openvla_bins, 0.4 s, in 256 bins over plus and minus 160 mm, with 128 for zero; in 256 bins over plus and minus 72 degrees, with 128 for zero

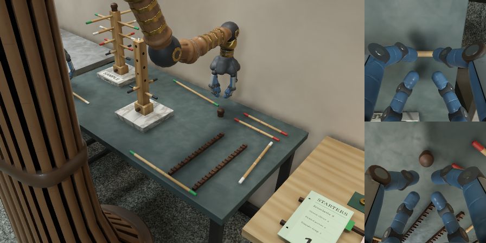R 184 -135 1549, -4 84 54, 53 47 -70, 34, tips 0 -27 179, 27 0 179, 0 27 179, -27 0 179. L -648 -230 1818, 0 83 56, -100 1 -2, 40, tips 0 30 179, 30 0 179, 0 -30 179, -30 0 179. Camera 1657, 1 -83 -56

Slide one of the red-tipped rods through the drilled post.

166 155 111 128 142 136 45 128 128 128 128 128 128 128 128 128 128 128 128 128 128 128 128 128 128 52 128 128 128 128 128 128 128 128 128 128 128 128
